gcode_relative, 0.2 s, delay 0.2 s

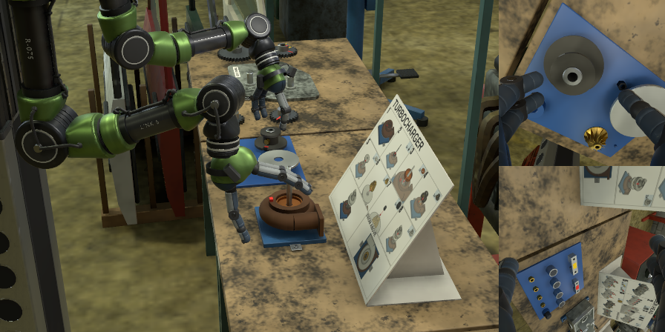R 484 -292 221, 65 -9 -76, 76 15 63, 126, tips 0 -75 146, 12 74 147, -12 74 147. L 476 372 95, 0 -1 -100, 61 -79 1, 75, tips 0 46 145, 12 -46 146, -12 -46 147. Base. Camera 491 -1603 1028, -3 88 -48, 100 3 -2

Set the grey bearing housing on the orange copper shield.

T2 G91 G1 X0.0 Y0.0 Z0.0 A0.0 B0.0 C0.0 S74.9
